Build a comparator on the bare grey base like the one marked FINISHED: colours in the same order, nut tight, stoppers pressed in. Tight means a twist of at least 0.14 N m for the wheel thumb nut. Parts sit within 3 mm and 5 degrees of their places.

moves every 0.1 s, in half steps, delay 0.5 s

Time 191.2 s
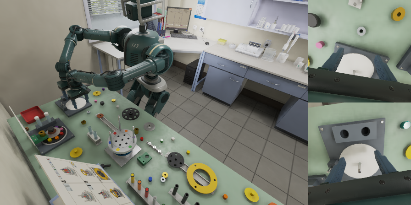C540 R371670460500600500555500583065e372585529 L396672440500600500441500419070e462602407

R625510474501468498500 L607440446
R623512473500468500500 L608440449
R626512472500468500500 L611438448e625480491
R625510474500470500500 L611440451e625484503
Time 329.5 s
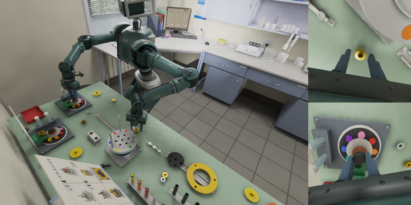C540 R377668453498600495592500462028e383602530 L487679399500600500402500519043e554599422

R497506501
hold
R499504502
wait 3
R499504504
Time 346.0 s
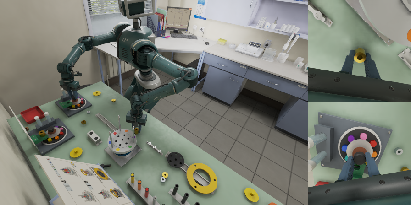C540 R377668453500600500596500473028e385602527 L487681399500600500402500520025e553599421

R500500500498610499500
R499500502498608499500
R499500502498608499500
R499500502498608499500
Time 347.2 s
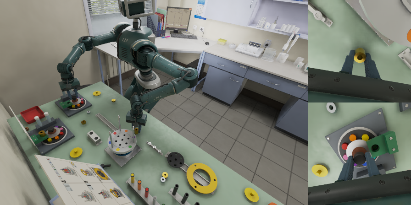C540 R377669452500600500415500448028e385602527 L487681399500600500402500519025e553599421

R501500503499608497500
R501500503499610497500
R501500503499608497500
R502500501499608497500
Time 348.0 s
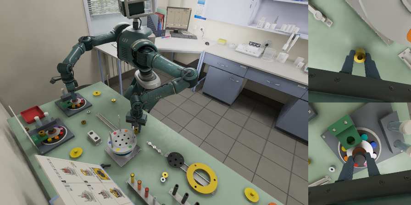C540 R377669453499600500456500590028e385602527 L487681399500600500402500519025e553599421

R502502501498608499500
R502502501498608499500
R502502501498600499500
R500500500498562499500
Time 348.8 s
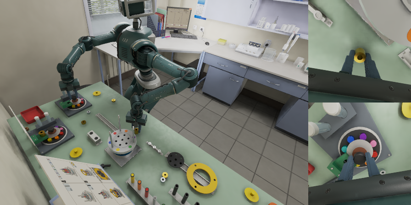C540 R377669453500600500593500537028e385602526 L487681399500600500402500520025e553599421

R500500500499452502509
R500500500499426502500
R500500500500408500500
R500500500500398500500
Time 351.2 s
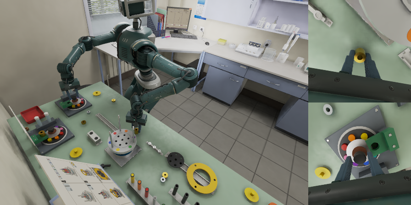C540 R377669453500600500422500438037e385603527 L487681399500600500402500520025e553599421

R500498500500398500500
R500500500502396501500
R500500500502396501500
R500500500500396500500
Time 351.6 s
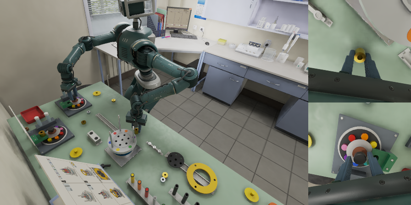C540 R377669453500600499490499401037e385603527 L487681399500600500402500520025e553599421

R500500500500404500463
R500500500500438500500
R500500500500474500500
hold
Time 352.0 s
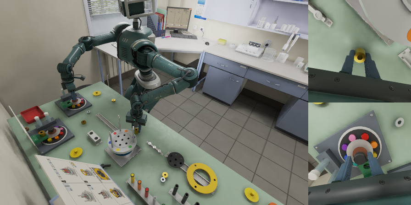C540 R377669453500600500564500423037e385603527 L487681399500600500402500519025e553599421

hold
hold
hold
R500500500500546500500
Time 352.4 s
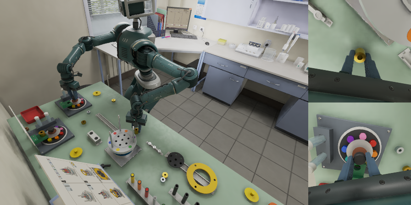C540 R377669453500600500595500470029e385603527 L487681399500600500402500520025e553599421

R500500500500592500500
R500500500500606500500
R500500500500608500500
R500500500500610500500
R500500500500608500500
R499500502498606499500
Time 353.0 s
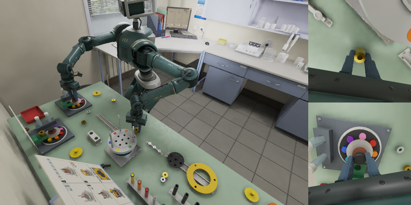C540 R377669453500600500591500458028e385603527 L487681399500600500402500520025e553599421

R499500502498608499500
R499500502498608499500
R499500502498610499500
R499500502498608499500
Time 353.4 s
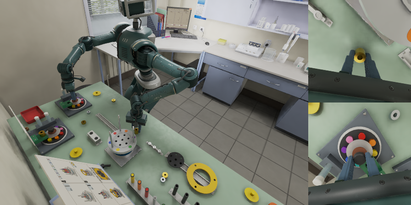C540 R377669453500600500530500405028e385603527 L487681399500600500402500520025e553599421

R499500502498608499500
R499500502500608500500
R501500503501608498500
R501500503499608497500
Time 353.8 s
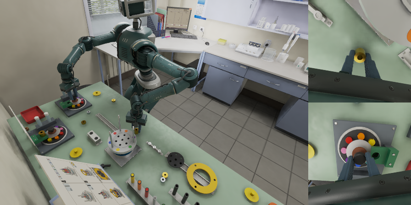C540 R377669453500600500451500413028e385603527 L487681399500600500402500520025e553599421

R501500503501608498500
R501500503501608498500
R501500503499606497500
R501500503499608497500
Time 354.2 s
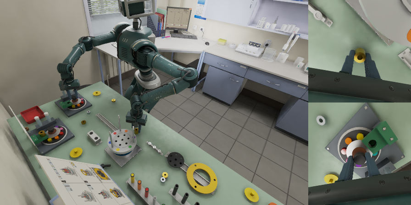C540 R377669452500600500403500478028e385603527 L487681399500600500402500519025e553599421

R501500503499608497500
R502500501499608497500
R502500501499608497500
R502500501498608499500
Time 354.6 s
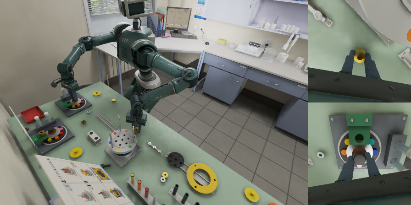C540 R377669452499600500418500557028e385603527 L487681399500600500402500519025e553599421

R502500501498608499500e497494501
R502500501498608499500
R502500501498608499500
R502500501498610499500
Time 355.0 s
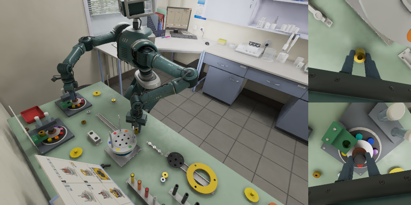C540 R376669453499600500486500599028e385603526 L487681399500600500402500520025e553599421

R502500501498602499500
R500500500498562499500
hold
R500500500499504502500
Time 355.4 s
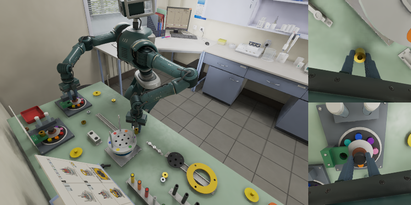C540 R377669453500600501563500578028e385602526 L487681399500600500402500520025e553599421

hold
hold
R500500500500478500514
R500500500500452500509
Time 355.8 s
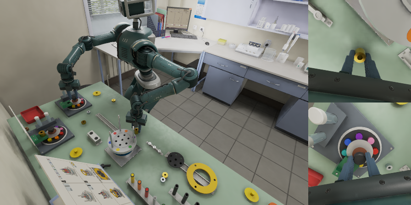C540 R377669453500600500598500521028e385602526 L487681399500600500402500520025e553599421

R500500500499426502500
R500500500499406502500
R500500500499396502500
R500500500500396500500
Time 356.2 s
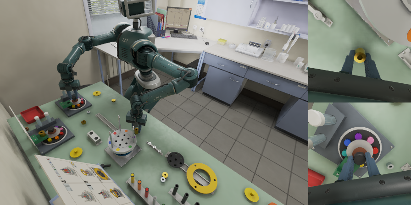C540 R377669453500600500598500519028e385602527 L487681399500600500402500520025e553599421

R500500500500396500500
R501500498500396500500
R500500500499396502500
R500500500499396502500
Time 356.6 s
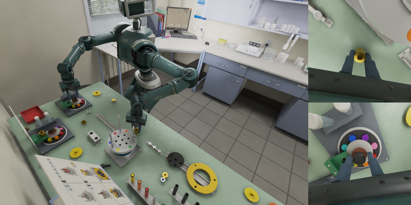C540 R377669453500600500575500566037e385602527 L487681399500600500402500519025e553599421

R498500499499396502500
R500500500502396501500
R500500500502396501500
R500500500500396500500
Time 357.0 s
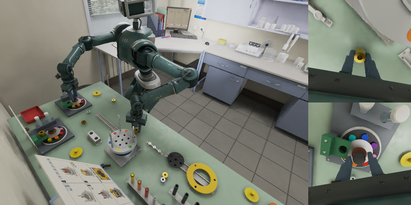C540 R377669453500600500505500600037e385602527 L487681399500600500402500520025e553599421

R500502500500396500500
R500502500499398502500
R500500500499398502500
R500498500500396500500
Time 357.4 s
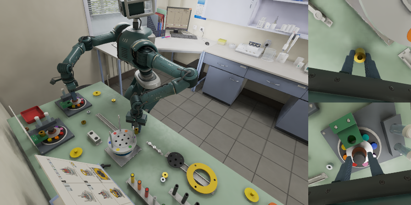C540 R377669453500600500432500573037e385602527 L487681399500600500402500520025e553599421

R500500500500396500500
R500500500500396500500
R500500500500396500500
R500500500500396500500
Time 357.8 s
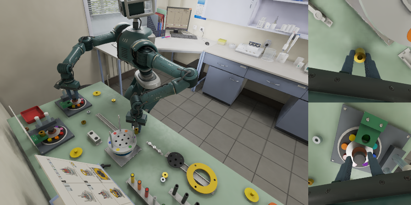C540 R377669453500600500401500513037e385603527 L487681399500600500402500520025e553599421

R500500500499396502500
R500500500499396502500
R500500500502396501500
R500500500502396501500
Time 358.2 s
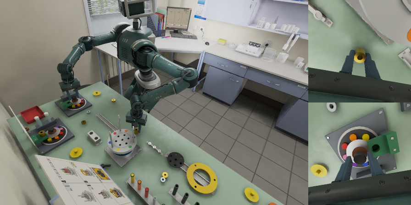C540 R377669453500600500428500430037e385603527 L487681399500600500402500520025e553599421

R500500500500398500500
R500500500500396500500
R500500500500396500500
R500500500499404502463
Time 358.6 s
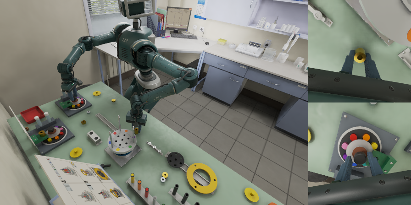C540 R377669453500600499500499400037e385603527 L487681399500600500402500520025e553599421

R500500500499438502500
R500500500500474500500
hold
hold
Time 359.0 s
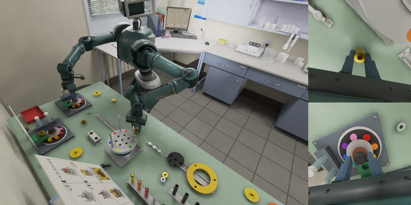C540 R377669453500600500571500430037e385603527 L487681399500600500402500520025e553599421

R500500500500546500500
R500500500500592500500
R500500500501606498500
R500500500501608498500
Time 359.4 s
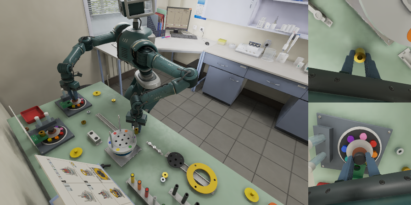C540 R377669453500600499596500472029e385603527 L487681399500600500402500520025e553599421

R500500500500610500500
R500500500498610499500
R499500502499606497500
R499500502499608497500
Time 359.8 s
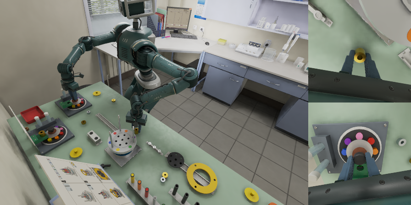C540 R377669453500600499581500441028e385603527 L487681399500600500402500520025e553599421

R499500502498610499500
R499500502500608500500
R499500502500608500500
R499500502500608500500
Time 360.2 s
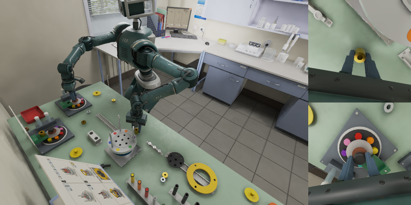C540 R377669453500600500511500401028e385603527 L487681399500600500402500520025e553599421

R499500502498608499500
R501500503498608499500
R501500503500608500500
R501500503501608498500
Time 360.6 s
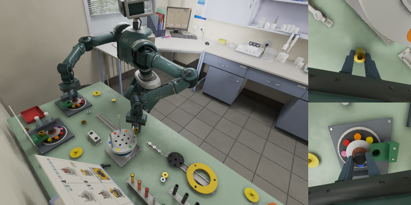C540 R377669453500600500434500425028e385603526 L487681399500600500402500520025e553599421

R501500503501608498500
R501500503501608498500
R501500503499608497500
R501500503499608497500
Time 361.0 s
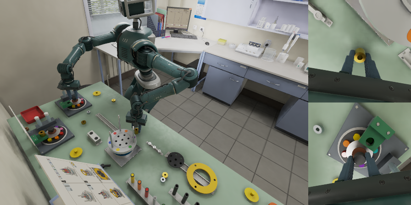C540 R377669452500600499400500497028e385603527 L487681399500600500402500519025e553599421

R502500501499608497500
R502500501499608497500
R502500501498608499500
R502500501498608499500
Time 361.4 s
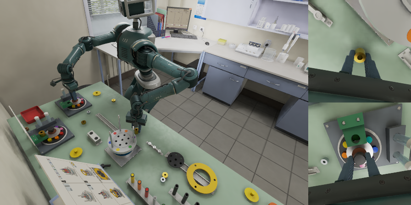C540 R377669452499600500424500565028e385603526 L487681399500600500402500520025e553599421

R502500501498608499500
R502500501498608499500
R502500501498608499500
R502500501498600499500
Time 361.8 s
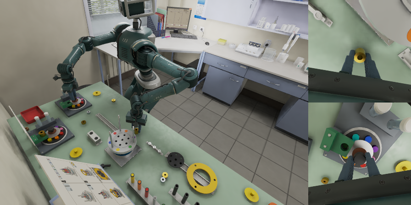C540 R377669453499600500506500600028e385603526 L487681399500600500402500520025e553599421

R500500500498560499500
R500500500498520499500
hold
hold
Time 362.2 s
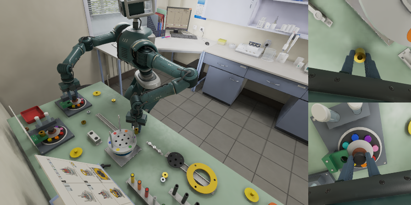C540 R377669453500600501571500570028e385603526 L487681399500600500402500520025e553599421

R500500500500478500515
R500500500500452500509
R500500500499428502500
R500500500499408502500
